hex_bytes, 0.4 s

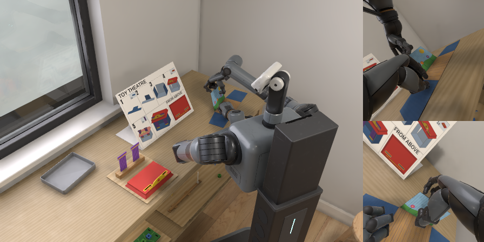R 189 1095 1674, 7 100 -3, -87 8 48, 26, tips 17 16 108, 26 71 106, 6 44 75, -13 40 67. L 240 1173 1582, -13 86 49, 24 51 -83, 6, tips 18 -36 124, 25 -59 125, 6 -59 125, -13 -40 67. Base. Camera 1196, 0 61 79, 100 0 0

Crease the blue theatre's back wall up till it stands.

7564728A4800800800BA8800800800805834820800800800800800800800800800800800800AF17F28107F58008008008008008008008008007FF8007FD
